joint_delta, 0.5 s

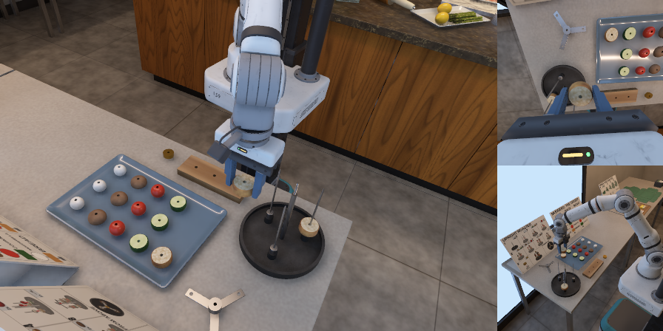R joints -33 32 88 0 59 27, 550 317 230, 0 0 -100, 10 -99 0, 46. Torso joints 522. Base. Camera 931 534 708, -63 -35 -70, -57 82 10

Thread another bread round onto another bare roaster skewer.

R425533459503507573496 B500500500
